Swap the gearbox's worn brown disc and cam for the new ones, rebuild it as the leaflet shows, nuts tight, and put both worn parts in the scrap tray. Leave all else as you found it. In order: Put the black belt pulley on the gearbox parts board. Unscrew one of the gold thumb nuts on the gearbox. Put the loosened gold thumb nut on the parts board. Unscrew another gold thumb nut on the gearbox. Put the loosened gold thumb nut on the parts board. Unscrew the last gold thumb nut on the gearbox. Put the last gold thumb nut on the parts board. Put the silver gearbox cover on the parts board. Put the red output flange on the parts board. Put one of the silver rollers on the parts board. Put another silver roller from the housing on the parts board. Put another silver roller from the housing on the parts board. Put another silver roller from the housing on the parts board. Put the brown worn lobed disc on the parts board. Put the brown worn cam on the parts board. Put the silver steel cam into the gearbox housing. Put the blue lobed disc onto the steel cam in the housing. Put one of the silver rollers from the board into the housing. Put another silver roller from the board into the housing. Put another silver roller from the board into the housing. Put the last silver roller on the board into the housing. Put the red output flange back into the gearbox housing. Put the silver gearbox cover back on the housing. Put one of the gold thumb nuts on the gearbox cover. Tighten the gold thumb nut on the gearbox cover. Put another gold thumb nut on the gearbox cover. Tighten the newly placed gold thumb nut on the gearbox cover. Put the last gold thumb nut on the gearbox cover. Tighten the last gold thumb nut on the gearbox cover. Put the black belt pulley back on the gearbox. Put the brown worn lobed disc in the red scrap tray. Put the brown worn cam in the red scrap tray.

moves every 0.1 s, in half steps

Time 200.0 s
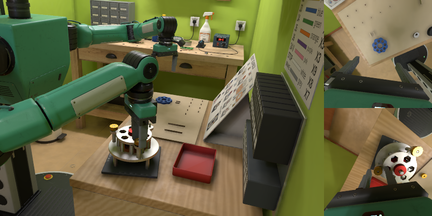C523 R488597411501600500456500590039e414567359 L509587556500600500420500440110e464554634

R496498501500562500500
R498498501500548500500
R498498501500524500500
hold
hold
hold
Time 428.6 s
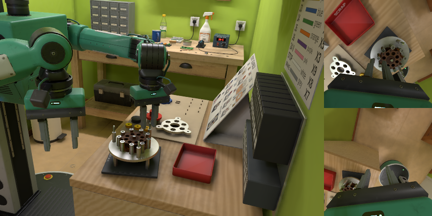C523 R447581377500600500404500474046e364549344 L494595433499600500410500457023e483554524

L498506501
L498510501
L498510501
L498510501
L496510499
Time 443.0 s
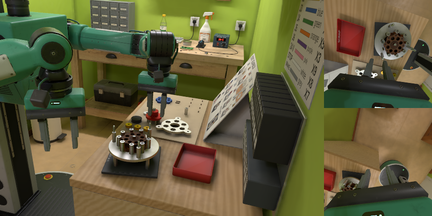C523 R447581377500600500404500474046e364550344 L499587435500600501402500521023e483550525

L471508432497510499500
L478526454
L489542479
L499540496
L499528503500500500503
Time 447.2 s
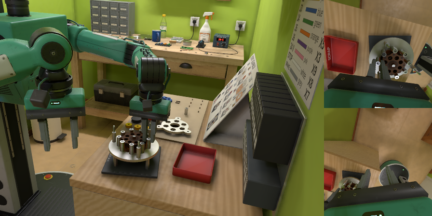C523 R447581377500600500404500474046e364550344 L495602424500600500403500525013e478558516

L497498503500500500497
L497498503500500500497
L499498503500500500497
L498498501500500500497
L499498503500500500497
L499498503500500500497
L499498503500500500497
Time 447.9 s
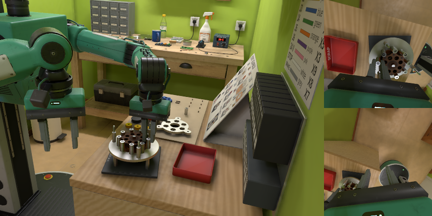C523 R447581377500600500404500474046e364550344 L495602424500600500403500525013e478558516

L499494503500500500497
L499490503500500500497
L499486503500500500497
L497486503500500500497
L497486503499500498497
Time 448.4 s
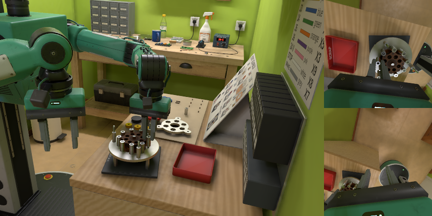C523 R447581377500600500404500474046e364550344 L495600424500600500403500525013e478557515

L499486503499500498497
L499486503498500501497
L499486503498500501497
L499486503500500500497
L499486503500500500497
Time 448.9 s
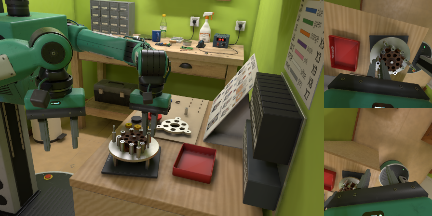C523 R447581377500600500404500474046e364550344 L495597424500600500403500525013e478556516

L498486501500500500497
L499486503500500500497
L499486503500500500506
L499488503
L497492503
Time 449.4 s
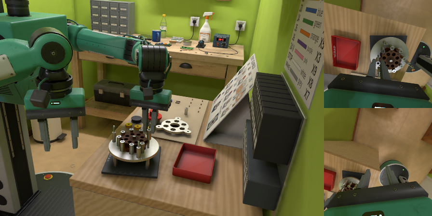C523 R447581377500600500404500474046e364550344 L495594424500600500403500525013e478554515

hold
hold
hold
L499480503
L499460504
L504442513
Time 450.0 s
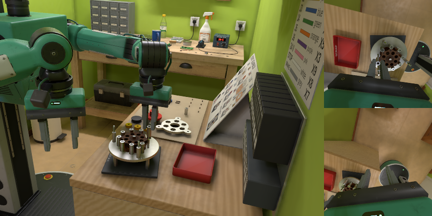C523 R447581377500600500404500474046e364550344 L495590424500600500403500525013e478552515

L509438527500498500500
L519458551500496500500
L526486571500496500500
L534502582500496500500
L534504582501494502500
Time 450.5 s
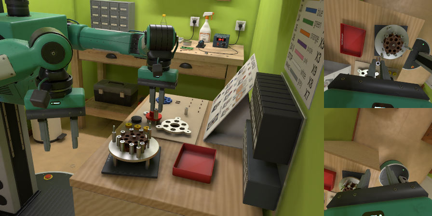C523 R447581377500600500404500474046e364550344 L500582436500600500403500523013e484551527

L533502580501494502500
L531504580500496500500
L532504582502496499500
L534502582502494499500
L533502580500494500500
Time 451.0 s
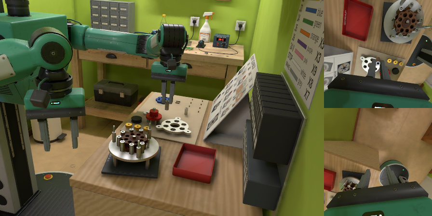C523 R447580377500600500404500474046e364550344 L510584459500600500402500518013e490555546

L530504578500494500500
L531504580
L531502580500496500500
L531502580500494500500
L533502580500494500500
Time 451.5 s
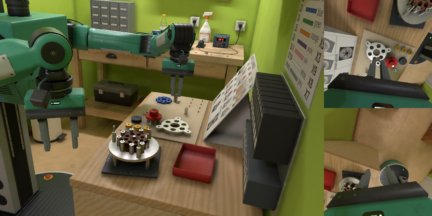C523 R447581377500600500404500474046e363550344 L519585479500600500401500513013e491558564

L533502580500494500500
L533504580
L531504580500496500500
L532502582500494500500
L532504582500494500500
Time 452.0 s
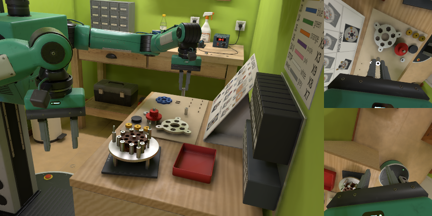C523 R447581377500600500404500474046e363550344 L528586500500600500400500508013e490560581

L533510580500496500500
L529524575
L525536570502498499500
L522546566
L518550561
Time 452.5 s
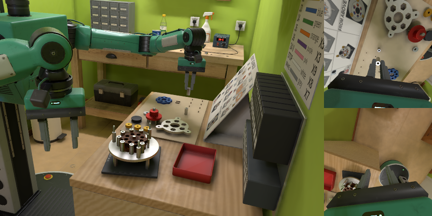C523 R447581377500600500404500474046e363550344 L536594519500600500400500506013e487564594

L512552542
L508554523e495454529
L503544508
L502524506
L496516501
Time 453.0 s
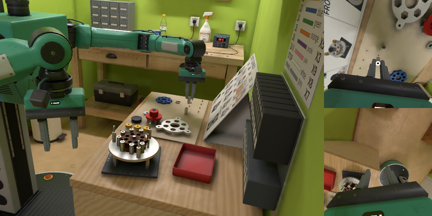C523 R447581377500600500404500474046e363550344 L538606525500600500400500506013e485560601

hold
hold
hold
hold
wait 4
L499504503
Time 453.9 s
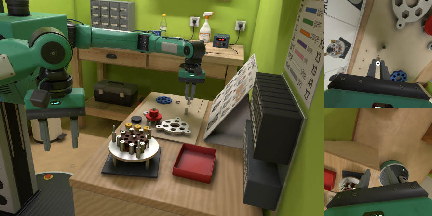C523 R447580377500600500404500474046e363550344 L538607525500600500400500506013e485561601

L497510503
L497514503
L496514501498500501500
L496514501
L497514503
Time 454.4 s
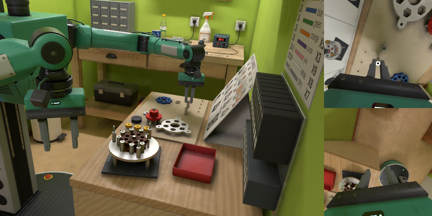C523 R447580377500600500404500474046e363550344 L537611525500600500400500506013e484562602

L499508503
L499502503
hold
hold
L498500501
L498502501
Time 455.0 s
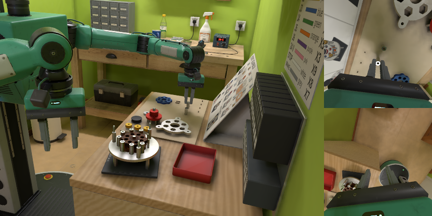C523 R447580377500600500404500474046e363550344 L537612525500600500400500506013e484563602

L499504503
L499506503
L498506501
L498506501
L498506501
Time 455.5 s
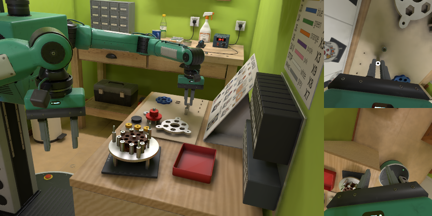C523 R447581377500600500404500474046e363550344 L537614525500600500400500506013e484564602

L498506501
L498506501
L499504503
L499498503
hold
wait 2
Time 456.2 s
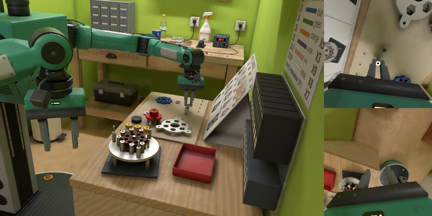C523 R447581377500600500404500474046e363550344 L537615525500600500400500506013e484565602

hold
hold
L498498501500500500514
L498498501500500500511
hold
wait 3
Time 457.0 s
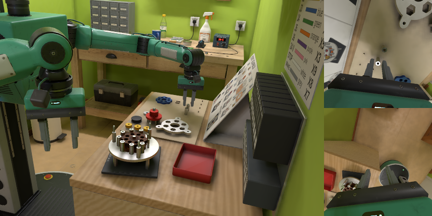C523 R447580377500600500404500474046e363550344 L537615525500600500400500506024e484564601

L499482503
L496462501
L492440496
L487430487
L473444465500498500500
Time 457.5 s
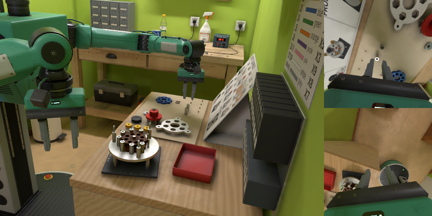C523 R447580377500600500404500474046e363550344 L536604524500600500400500506024e485560601

L458466444
L449480435502496499500
L449484435e514492460
L449484435500496500500
L449482437498496501500
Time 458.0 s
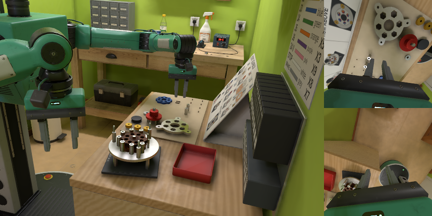C523 R447581377500600500404500474046e364550344 L524598507501600501400501503024e488558592

L449482435498496501500
L451482434
L451482434500496500500
L451482434e510490442
Re504496501 L451482434500496500500
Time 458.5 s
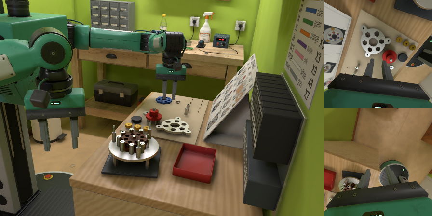C523 R447581377500600500404500474046e364550344 L511594489500600500400500500024e491557578

L451482434
L451484434498496501500
L451486434
L453484436500496500500
L451482436500496500500
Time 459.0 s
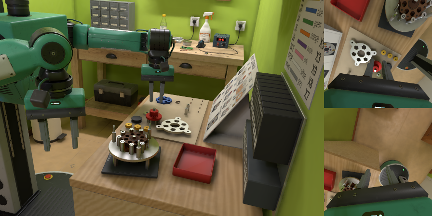C523 R447581377500600500404500474046e363550344 L499590471500600500400500496024e492554562

L451482434
L452484434498498501500
L454490431500496500500
L456494430
L455498429
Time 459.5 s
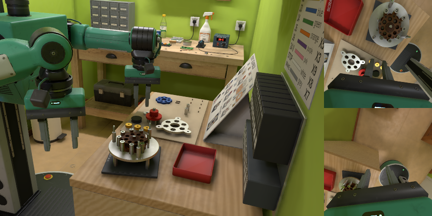C523 R447580377500600500404500474046e364550344 L488587455500600501400500493024e489552543

L458498430498498501500
L458498430
L458498430497498499500
L458502430499498498500
L459510434500498500503
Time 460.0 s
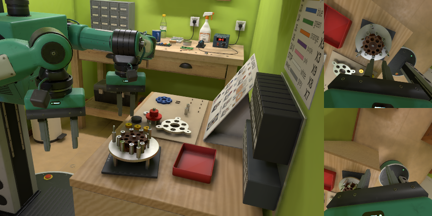C523 R447581377500600500404500474046e364550344 L475587433500600501400500492024e483551524

L472526455
L487542479497500499495
L495542497
L497528503
L499512503
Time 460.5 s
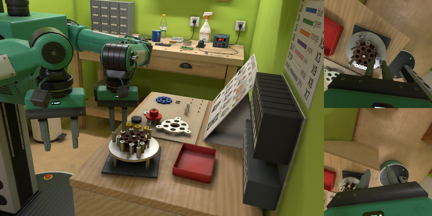C523 R447580377500600500404500474046e364550344 L472596427500600500400500491022e480556518

L499504503
hold
hold
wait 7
L499500503
L501504502
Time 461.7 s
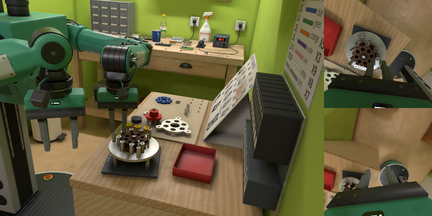C523 R447581377500600500404500474046e364550344 L472597427500600500400500491022e480556519

L501508502
L500508500
L500508500
L500508500
L500510500
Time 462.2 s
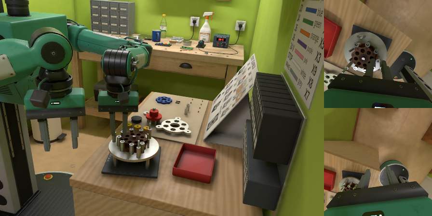C523 R447581377500600500404500474046e364550344 L472599426500600500400500491022e480558518

L498508501
L499508503
L499508503
L499508503
hold
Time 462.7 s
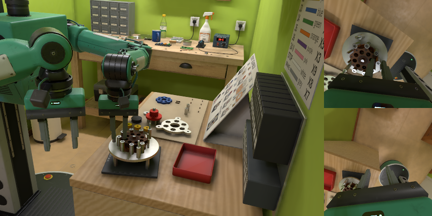C523 R447581377500600500404500474046e364550344 L472602426500600500400500491022e480559518

hold
hold
L499496503500500500496
hold
L499498503500500500496
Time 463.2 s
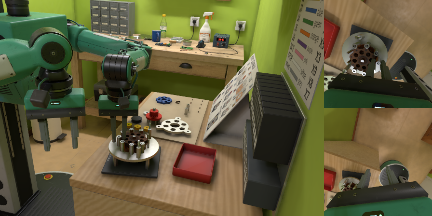C523 R447581377500600500404500474046e364550344 L472602426500600500400500491015e480559518

hold
L499498503500500500496
hold
L499498503500500500497
hold
L499498503500500500497
L499498503500500500497
L499498503500500500497
L499498503500500500497
L499498503500500500497
L499496503500498500497
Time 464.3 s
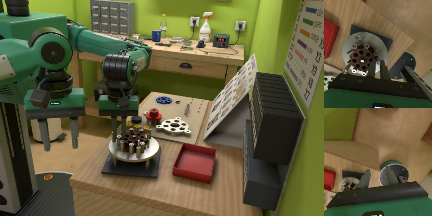C523 R447581377500600500404500474046e364550344 L472602426500600500400500491013e480559518

L499492503500498500497
L499488503500500500497
L499486503499500498497
L498486501499500498497
L499486503500500500497
